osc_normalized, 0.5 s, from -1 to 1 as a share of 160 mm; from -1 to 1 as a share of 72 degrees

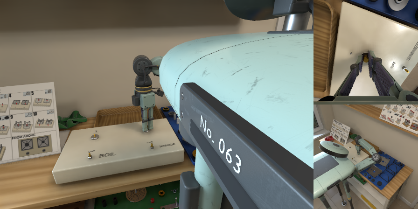R 547 194 91, 0 0 -100, -94 -35 0, 14. Base. Camera -74 233 443, 91 -13 -39, -15 -99 -4

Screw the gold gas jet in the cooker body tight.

[-0.002, -0.003, 0.000, 0.001, -0.001, -0.068, 0.83, 0.000, 0.000, 0.000]
